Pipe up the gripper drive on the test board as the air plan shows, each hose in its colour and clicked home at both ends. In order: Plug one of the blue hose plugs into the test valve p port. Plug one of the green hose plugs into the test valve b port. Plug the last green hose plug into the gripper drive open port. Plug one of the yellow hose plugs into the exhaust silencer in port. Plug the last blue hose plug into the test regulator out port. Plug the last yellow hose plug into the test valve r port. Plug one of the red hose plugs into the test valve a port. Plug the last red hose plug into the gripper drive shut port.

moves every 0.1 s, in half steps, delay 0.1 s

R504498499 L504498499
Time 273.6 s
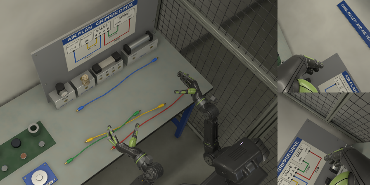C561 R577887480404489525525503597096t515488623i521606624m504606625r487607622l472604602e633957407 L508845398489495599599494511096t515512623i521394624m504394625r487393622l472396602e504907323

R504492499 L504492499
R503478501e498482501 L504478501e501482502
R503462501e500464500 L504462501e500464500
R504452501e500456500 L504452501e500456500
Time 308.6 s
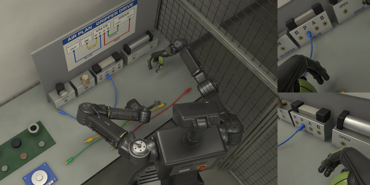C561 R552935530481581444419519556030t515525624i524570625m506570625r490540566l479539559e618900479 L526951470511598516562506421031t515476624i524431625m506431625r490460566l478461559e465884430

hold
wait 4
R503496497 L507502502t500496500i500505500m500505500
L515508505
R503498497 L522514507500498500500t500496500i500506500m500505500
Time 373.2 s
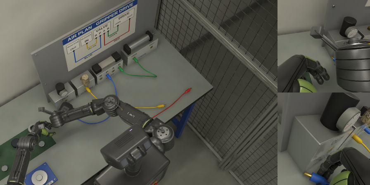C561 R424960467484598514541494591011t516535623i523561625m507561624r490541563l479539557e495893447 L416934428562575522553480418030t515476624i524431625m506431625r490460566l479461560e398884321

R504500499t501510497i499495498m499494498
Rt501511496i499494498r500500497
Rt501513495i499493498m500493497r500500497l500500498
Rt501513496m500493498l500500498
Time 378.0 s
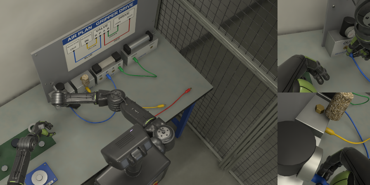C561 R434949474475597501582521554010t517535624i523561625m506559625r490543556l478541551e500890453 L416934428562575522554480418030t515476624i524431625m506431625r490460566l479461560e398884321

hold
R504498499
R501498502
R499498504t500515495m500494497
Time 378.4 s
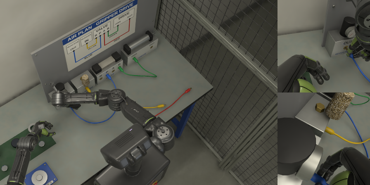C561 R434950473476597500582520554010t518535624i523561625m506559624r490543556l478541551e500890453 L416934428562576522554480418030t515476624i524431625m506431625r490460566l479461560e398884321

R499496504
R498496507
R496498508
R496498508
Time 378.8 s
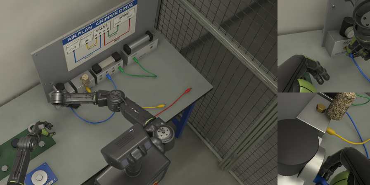C561 R433950474476597500582520554010t516535624i523561625m506559624r490543556l478541551e499890452 L416934427562576522554480418030t515476624i524431625m506431625r490460566l479461560e398884321

hold
hold
R504496499501500502500
R509496490e508496512
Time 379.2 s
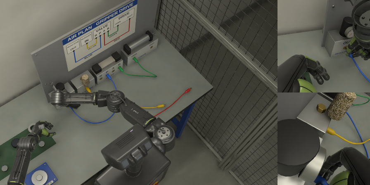C561 R433950474476597500582520554010t516535623i523561625m506560624r490543556l478541551e499890451 L417934427562575522554480418030t515476624i524431625m506431625r490460566l479461560e398884321

R516498484
R519496481
R521494480
R519494481t500514495
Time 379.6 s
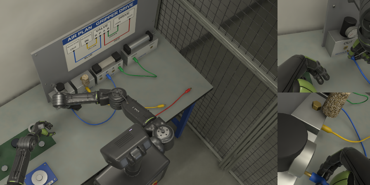C561 R436949471476597500582520554010t517535624i523561625m506560624r490543556l478541551e502890455 L416934428562575522554480418030t515476624i524431625m506431625r490460566l479461560e398884321

R513496489
hold
hold
hold
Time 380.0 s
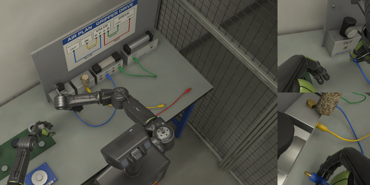C561 R438949469476597500582520554010t516535624i523561625m506560624r490543556l478541551e504891456 L416934428562576522554480418030t515476624i524431625m506431625r490460566l479461560e398884321

R496496506500496500500
R492496513501492502500
R489496518503492501500
R491498518503492501500
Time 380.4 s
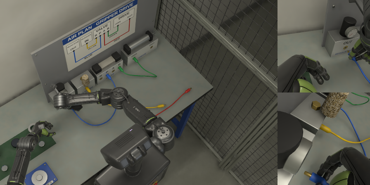C561 R436949471475597499580521557010t516535624i523561625m506560624r490543556l478541551e503890456 L416934428562575522554480418030t515476624i524431625m506431625r490460566l479461560e398884321

hold
R501498504501498502500
hold
hold
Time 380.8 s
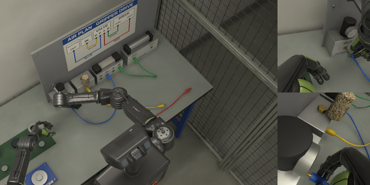C561 R434949473475597500578520560010t516535624i523561625m506560624r490543556l478541551e502890455 L416934428562575522554480418030t515476624i524431625m506431625r490460566l479461560e398884321

hold
R504498499
hold
R503498501500502500500t499514495
hold
R501496502
R499496503
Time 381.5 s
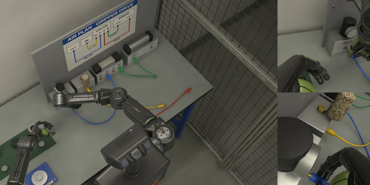C561 R434949473475597500578520559010t516535623i523561625m506560624r490543556l478541551e502890455 L416934428562575522554480418030t515476624i524431625m506431625r490460566l479461560e398884321

R499498504
R499498504
R498496507
hold
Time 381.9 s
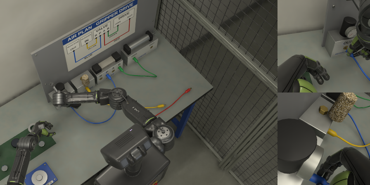C561 R433949474475597500578520559010t515535623i523561625m506560625r490543556l478541551e501890455 L416934428562575522554480418030t515476624i524431625m506431625r490460566l479461560e398884321

hold
hold
Rt502521492i499489496m499488495
R501498502t503526489i498486495m499486494
Rt503527488m499485493
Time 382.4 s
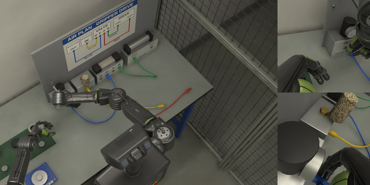C561 R433949475475597500578520559010t515535623i523560625m506560625r490543556l478541551e501889454 L416934428562576522554480418030t515476624i524431625m506431625r490460566l479461560e398884321

Rt503528488i498486495
R501498502
R498498505
R495498510
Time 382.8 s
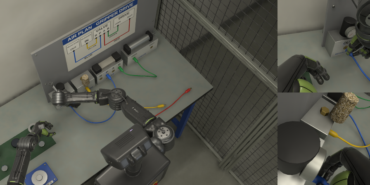C561 R433949475475597500578520559009t515536624i524560625m505559625r490543556l478541551e500889454 L416934428562575522554480418030t515476624i524431625m506431625r490460566l479461560e398884321

R492498513
R490498514
R492496513
R493496515496500508500
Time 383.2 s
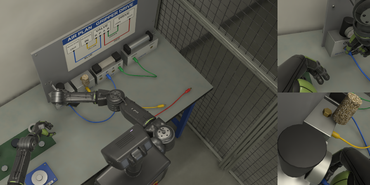C561 R432949476476597499578520559009t514536624i524560625m505560625r490543556l478541551e499889452 L417934427562576522554480418030t515476624i524431625m506431625r490460566l479461560e398884321

R493498517488500519500
R491498518
R489496517508500497500
R489496510514500487500
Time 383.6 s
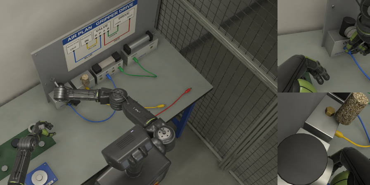C561 R431949478469595493577529557009t513536623i523559625m505560625r490543556l478541551e501889454 L417934427562576522554480418030t515476624i524431625m506431625r490460566l479461560e398885321

R489494510512500492500
hold
hold
R495496510
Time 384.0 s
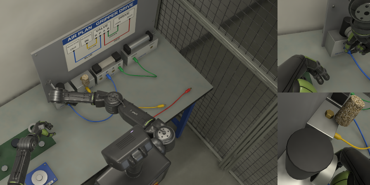C561 R431949478476597499579520558009t512536623i523560625m505560625r490543556l478541551e496889449 L416934427562575522554480418030t515476624i524431625m506431625r490460566l479461560e398885321

R499498504
R501498502
hold
hold
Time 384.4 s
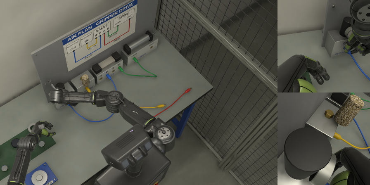C561 R431949477476597500579520558009t513536623i524560625m505560625r490543556l478541551e497889450 L416934428562576522554480418030t515476624i524431625m506431625r490460566l479461560e398885321

hold
Rt502514495i499493497m501493497
Rt499500500i500499500m500499500
Rt500498500i500502500m500502500
Rt500496500i500504500m499504500
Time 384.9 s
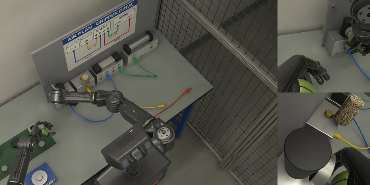C561 R431949477475597500579520558010t513535624i524560625m505561625r490543556l478541551e497889451 L416934428562576522554480418030t515476624i524431625m506431625r490460566l479461560e398885321

R501498502t501492500i500507500m500507500r500499502l500499501
Rt502492500i500507500m501507500r500497503l501498505
Ri500504500m501504500r500498506l500499504
Rt501498501i500501500m501500500r500499504l501498504
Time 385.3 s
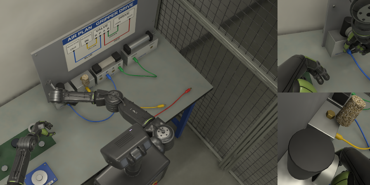C561 R430949478475597500578520559024t513528624i524567625m505567625r490541557l478540552e497889451 L416934428562575522554480418030t515476624i524431625m506431625r490460566l479461560e398884321

R510486499t501498501i500501500m501501500r500500503l501499504 L514494497501498504500
R516468497r500500502l501499504e508478516 L528492496501498510500
R519448487t501499500r500500502l500501503e512472521 L542488494501496516500
R520432472r500500502l500500502 L552486490504494524500
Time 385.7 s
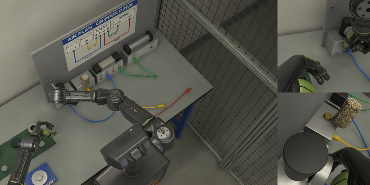C561 R431946478475597500578520559029t515525625i524569625m506569625r490540562l479539558e499887453 L419934427559577523555482418030t515476624i524431625m506431625r490460566l479461560e397883320

R512436449r500500502l500500501 L556486489506492530500
R498452429r500500502 L556484489507492532500
R488468417r500500502e478482480 L554486492507492532500
R482478413e467464473 L552486492507492532500
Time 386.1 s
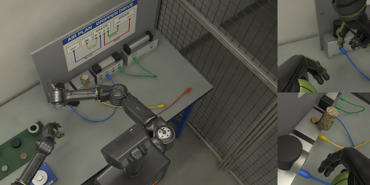C561 R433933468475597500578520559030t515524625i524569625m506570625r490540565l478539559e501882456 L429931425540587529561497421030t515476624i524431625m506431625r490460566l479461560e397882321

R486484422e469462473 L555486494505492532500e501506546
R489486438e476472474 L557488493505492532500
R494490460498500501500e481478481 L553486494504494528500
L549490494501494521500
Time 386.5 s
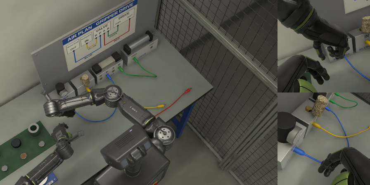C561 R429929451475597501578520559030t515524625i524569625m506570625r490540566l478539559e495875450 L439928424517592535564517425030t515476624i524431625m506431625r490460566l479461560e398884330

R504498499 L536492494501496515500
hold
R502498499
hold
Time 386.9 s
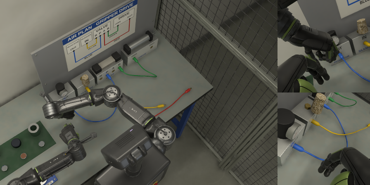C561 R429929449475597500578520559030t515524625i524569625m506570625r490540566l478539559e494874450 L446927423505593537564525427030t515476624i524431625m506431625r490460566l479461560e400886339

hold
hold
L504498501
R506498500
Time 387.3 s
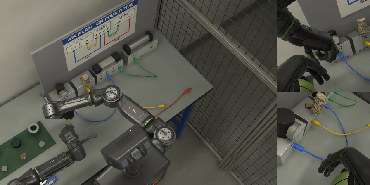C561 R429929449475597500578520559030t515524625i524569625m506570625r490540566l478539559e494874449 L445927423505593536564525427030t515476624i524431625m506431625r490460566l479461560e400886339

hold
hold
hold
B500498498
B500491493
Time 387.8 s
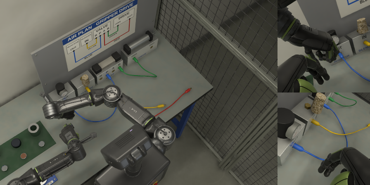C561 R429929449475597500578520559030t515524625i524569625m506570625r490540566l478539559e494874450 L446927423505593536564525427030t515476624i524431625m506431625r490460566l479461560e400886339

B499481486
B499471478
B498461471
B498453465
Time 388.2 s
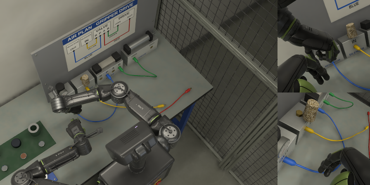C561 R441929459475597502581520555030t515524625i524569625m506570625r490540566l478539559e504874456 L456927433507593536560525424030t515476624i524431625m506431625r490460566l479461560e405886350

B497447460
B497442456
B496439454
B496437452
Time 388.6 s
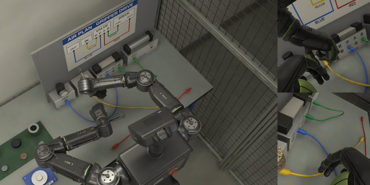C561 R474929485475597504587520544030t515524625i524569625m506570625r490540566l478539559e534874472 L486927456512593535550525417030t515476624i524431625m506431625r490460566l479461560e423886378

B495436451
B496436452
B496439454
B497444457
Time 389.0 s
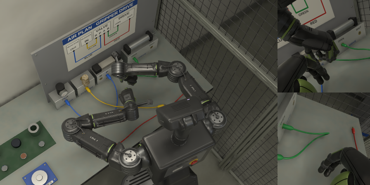C561 R516929508476597508593521531030t515524625i524569625m506570625r490540566l478539559e573874487 L523927478517593533538525411030t515476624i524431625m506431625r490460566l479461560e450886410

B497450461
B498457467
B498465474
B499474480
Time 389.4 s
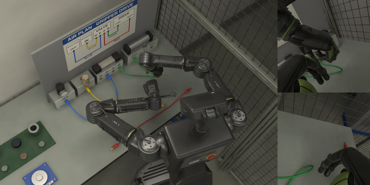C561 R550929521477597510596521520030t515524625i524569625m506570625r490540566l478539559e606874494 L554927491520593530527525407030t515476624i524431625m506431625r490460566l479461560e474886433

B499483487
hold
hold
hold
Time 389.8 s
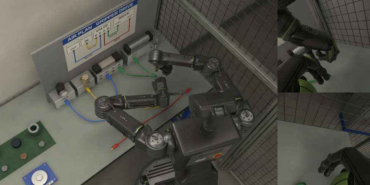C561 R560929524477597511596521517030t515524625i524569625m506570625r490540566l478539559e618874495 L563927494521593530524525406030t515476624i524431625m506431625r490460566l479461560e483886440

hold
hold
hold
hold
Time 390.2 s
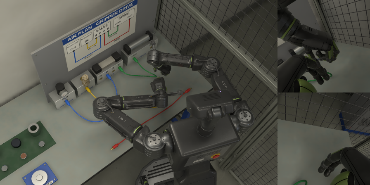C561 R558929524478597511596520517030t515524625i524569625m506570625r490540566l478539559e617874495 L562927494521593530524525406030t515476624i524431625m506431625r490460566l479461560e483886440

hold
hold
L497514486
L495534472
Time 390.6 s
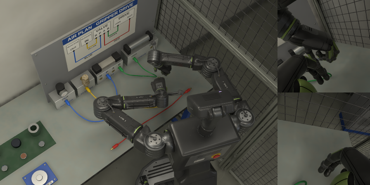C561 R559929524478597511596520517030t515524625i524569625m506570625r490540566l478539559e617874496 L562927493521593530524525406030t515476624i524431625m506431625r490460566l479461560e483886440

L493552460496498501500
L490564453491498503500e493530479
L491566455482498504500e495522485
L491560463476498504500e502514493
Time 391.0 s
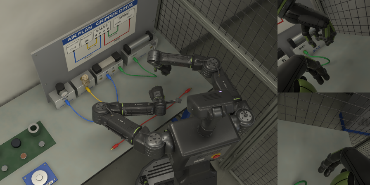C561 R559929524478597511596520517030t515524625i524569625m506570625r490540566l478539559e617874496 L559940484520595525525520405030t515476624i524431625m506431625r490460566l479461560e482892435

L496550476476498504500
L499540485482500504500
L501522491490500501500
hold
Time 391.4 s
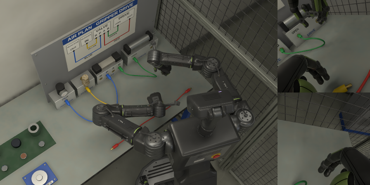C561 R559929524478597511596520517030t515524625i524569625m506570625r490540566l478539559e617874496 L558950479517598511526506404030t515476624i524431625m506431625r490460566l479461560e482895435

hold
hold
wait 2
L504498501
hold
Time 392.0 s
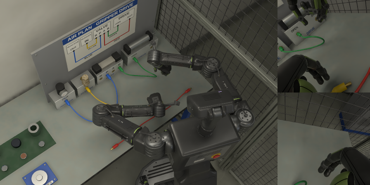C561 R559929524478597511596520517030t515524625i524569625m506570625r490540566l478539559e617874496 L558950479517598510526505404030t515476624i524431625m506431625r490460566l479461560e482895434

hold
hold
L506514504
L510530509
L512538509
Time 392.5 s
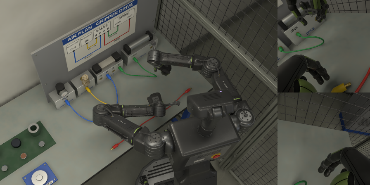C561 R559929524478597511596520517030t515524625i524569625m506570625r490540566l478539559e617874496 L558952480517598510526505404030t515476624i524431625m506431625r490460566l479461560e483896435

L510536505
L508530499e507514502
L504522499e504508501
L502512499e502504499
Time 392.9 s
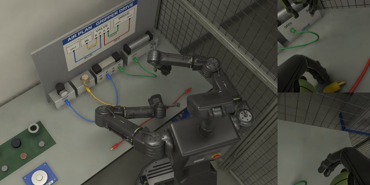C561 R559929524478597511596520517030t515524625i524569625m506570625r490540566l478539559e617874496 L560960481517598510526505404030t515476624i524431625m506431625r490460566l479461560e485901435

hold
L499506498501500502500
Lt501501501
hold
Lt500496501i499506500m500506500
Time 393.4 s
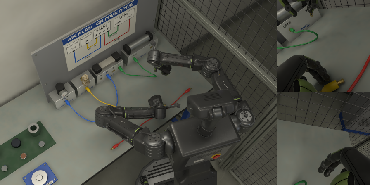C561 R559929524478597511596520517030t515524625i524569625m506570625r490540566l478539559e617874495 L560960481517598510526506403030t515475624i524431625m506431625r490460566l479461560e485901435

L500502500t500489500i499511500m500511500
L501500502500502500500t500497499i499502499m500502499
L501500502t500489497i500504498m500504498r500500498l500500498
Lt501485495i499507498m500506497r500500497l501500497
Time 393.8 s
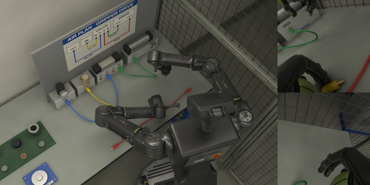C561 R559929524478597511596520517030t515524625i524569625m506570625r490540566l478539559e617874495 L560960481517598510525505403017t515470624i523438625m506437625r490460566l479461560e485901435

L501498497t501482495i499510498m499509497
L501498497t501486496r500500497l501499497
Lr500500497
Lm500506498l500500498
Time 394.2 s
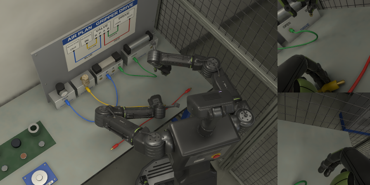C561 R559929524478597511596520517030t515524625i524569625m506570625r490540566l478539559e617874496 L560960481517598510525506403010t515464623i523440625m506440624r490460562l479460556e485901435

Lr500500497l500500498
Ll500500498
L502498499
L502494499m500506498r500499497l500499498
L504488499
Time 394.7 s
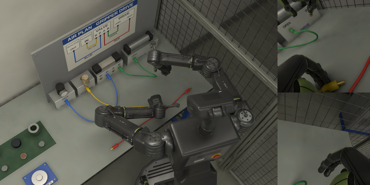C561 R559929524478597511596520517030t515524625i524569625m506570625r490540566l478539559e617874496 L560960481517598510525505403010t515464623i523440625m506440624r490460559l479460553e485901435

L501476497
R496500499503492501500 L496460499
R486502503503482501500 L486446503503500501500r499499499l500499499
R486502503503474503500 L470430506504500501500e469450483
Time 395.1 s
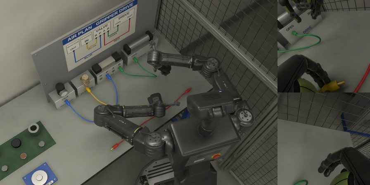C561 R558930524477597511595521521030t515524625i524569625m506570625r490540566l478539559e617874496 L559954482517598510525506403010t515465623i523440625m506440625r490459557l478459552e483898435

R489500504506468504500 L452420508506500500500e456440465
R491500505508464504500 L429434508506500500500r500498499e448446436
R493500505506464504500 L412458509506498500500e448456417
R492500503504464505500 L414478509504490501500e462472427
